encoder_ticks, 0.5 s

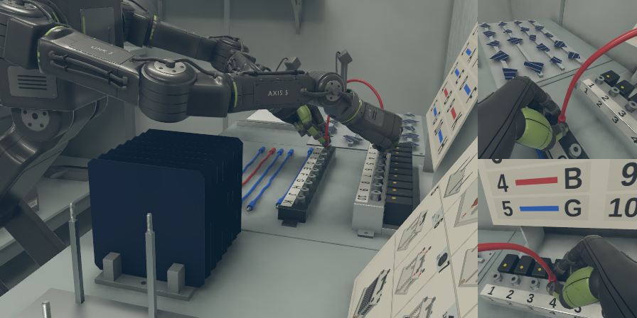R joints 74 13 -74 50 66 -35 63, 725 4 86, 13 68 -73, 98 -19 0, 0, tips 15 37 124, 16 56 125, 6 45 63, -11 43 56, -22 42 51. L joints 72 24 -87 96 20 -96 154, 600 104 60, 62 -24 -74, -36 -93 -1, 0, tips 16 -37 123, 16 -56 125, 7 -45 62, -10 -43 56, -22 -42 51. Torso joints 371. Base. Camera 625 -1110 391, -18 94 -31, 98 19 2
2893,2193,1206,2612,2795,1653,2769,0,15,37,124,16,56,125,6,45,63,-11,43,56,-22,42,51,2862,2320,1056,3143,2270,953,3799,0,16,-37,123,16,-56,125,7,-45,62,-10,-43,56,-22,-42,51,371,0,0,2048

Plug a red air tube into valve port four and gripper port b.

2884,2183,1206,2592,2801,1661,2753,0,19,70,107,23,22,105,6,45,63,-10,42,56,-22,41,51,2853,2313,1052,3128,2266,963,3800,0,21,-69,107,23,-23,107,7,-45,62,-10,-43,56,-22,-42,52,370,0,0,2048
